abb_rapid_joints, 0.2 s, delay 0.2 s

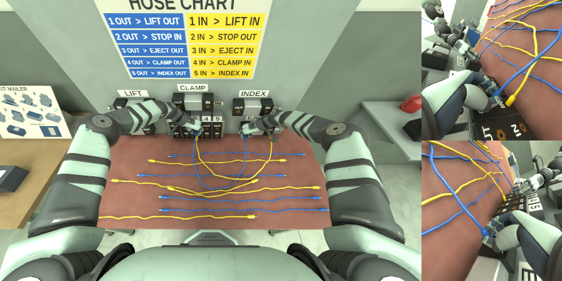R joints 92 26 39 56 1 -40 -119, 620 -186 898, 26 0 -97, -1 100 0, 8, tips 14 31 104, 21 51 105, 3 50 106, -9 36 47. L joints 93 17 51 57 18 -37 -119, 615 80 927, 19 0 -98, 2 100 1, 8, tips 13 -31 103, 19 -50 105, 6 -52 105, -8 -36 47. Torso joints 822. Base. Head 0 54. Camera 128 0 1545, 58 0 -81, 0 -100 0
T_ROB_R: MoveAbsJ [92.1,26.2,39.0,55.6,0.5,-40.4,-119.1], vmax, fine, tool0;
T_ROB_R: g_MoveTo 7.6;
T_ROB_R: Set_thumb [13.6,30.7,103.6];
T_ROB_R: Set_index [20.8,51.4,105.4];
T_ROB_R: Set_middle [3.5,50.3,105.5];
T_ROB_R: Set_ring [-8.6,35.9,46.9];
T_ROB_L: MoveAbsJ [93.2,17.0,51.3,56.6,17.8,-36.8,-119.2], vmax, fine, tool0;
T_ROB_L: g_MoveTo 7.8;
T_ROB_L: Set_thumb [12.8,-30.6,103.3];
T_ROB_L: Set_index [19.4,-50.4,104.8];
T_ROB_L: Set_middle [5.5,-51.6,105.1];
T_ROB_L: Set_ring [-8.3,-36.1,47.1];
Set_torso [821.6];
Set_base [0.0,0.0,0.0];
Set_head [0.1,54.3];

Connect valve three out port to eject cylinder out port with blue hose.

T_ROB_R: MoveAbsJ [92.1,26.6,39.2,55.9,-0.8,-38.1,-120.0], vmax, fine, tool0;
T_ROB_R: g_MoveTo 0.0;
T_ROB_R: Set_thumb [17.8,56.0,90.8];
T_ROB_R: Set_index [18.0,37.8,100.3];
T_ROB_R: Set_middle [4.1,36.4,98.5];
T_ROB_R: Set_ring [-8.6,35.6,47.2];
T_ROB_L: MoveAbsJ [92.9,17.2,51.2,56.1,16.1,-35.9,-120.5], vmax, fine, tool0;
T_ROB_L: g_MoveTo 0.0;
T_ROB_L: Set_thumb [15.7,-55.4,91.3];
T_ROB_L: Set_index [17.1,-35.4,98.7];
T_ROB_L: Set_middle [4.4,-41.7,100.3];
T_ROB_L: Set_ring [-8.3,-36.2,47.1];
Set_base [0.1,0.0,0.0];
